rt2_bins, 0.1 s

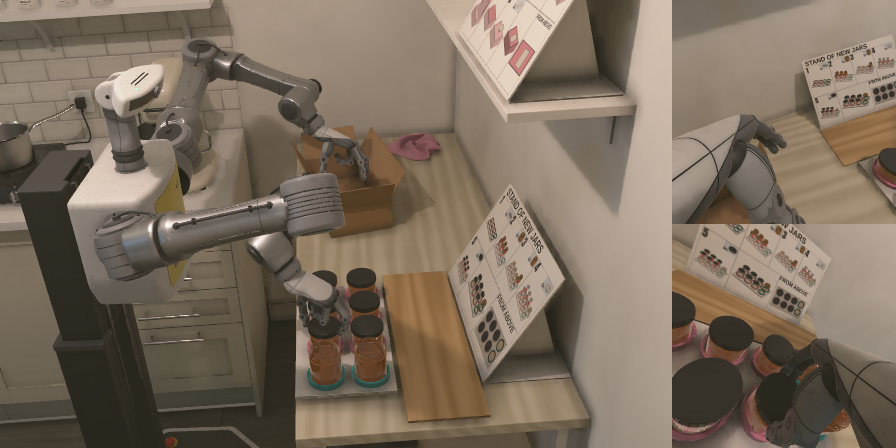R 445 -88 82, 1 1 -100, 94 -34 1, 66, tips 12 12 134, 26 94 135, 7 95 135, -11 47 60. L 500 362 227, 5 -34 -94, -99 -13 0, 93, tips 10 4 134, 26 -105 136, 7 -106 135, -11 -43 71. Base. Camera 539 -1391 1101, -3 86 -50, 100 1 -5

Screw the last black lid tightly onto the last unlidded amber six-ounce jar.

0 128 128 128 128 128 128 129 128 128 128 128 128 128 128 128 128 128 128 128 128 128 128 128 128 128 26 128 128 128 128 128 128 128 128 128 128 128 128 128 128 128
